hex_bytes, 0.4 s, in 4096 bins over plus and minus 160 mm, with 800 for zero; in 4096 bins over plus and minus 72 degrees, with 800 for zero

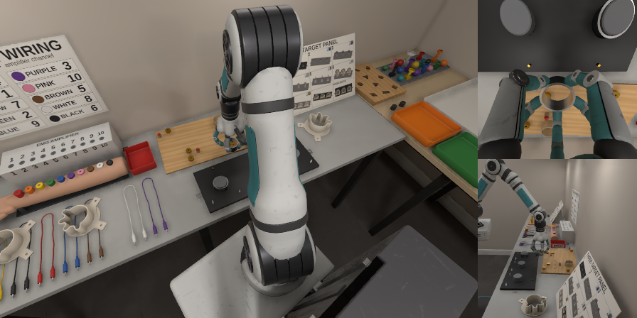R -31 717 610, -1 100 0, -88 -1 48, 52, tips 0 -34 146, 32 -11 146, 20 28 145, -20 27 145, -32 -10 146. Base. Head -37 54. Camera 816, 0 81 59, 100 0 0

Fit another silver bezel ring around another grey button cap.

87939E80F800800800C4380080080080180C7FB80080080080080080080A7ED7FA800800800800800
